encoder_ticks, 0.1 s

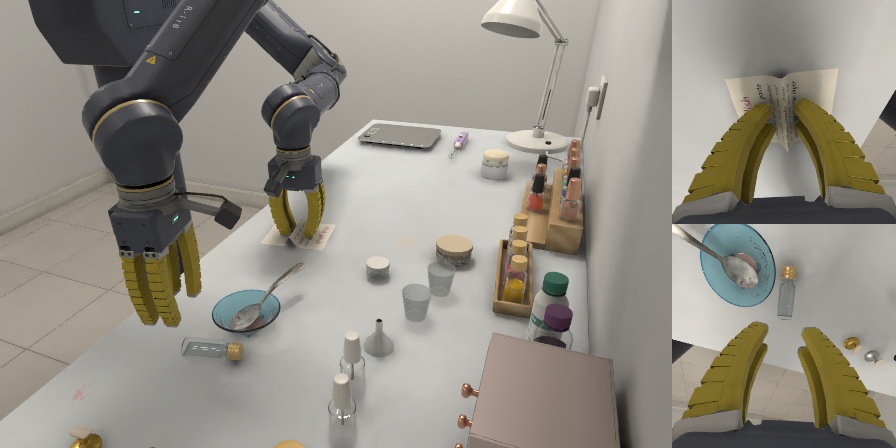R joints 95 -3 127 108 80 62 47, 443 -516 88, 0 0 -100, 17 -98 0, 42. L joints 52 -2 -83 84 89 -114 35, 462 -147 6, 0 0 -100, -100 -9 0, 25. Camera 830 -943 481, -30 83 -47, 94 33 -3
3131,2019,3495,3271,2960,2759,2588,42,2638,2026,1109,3005,3056,749,2449,25

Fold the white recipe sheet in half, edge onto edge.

3131,2019,3495,3272,2960,2759,2588,41,2641,2027,1109,3009,3060,746,2452,15
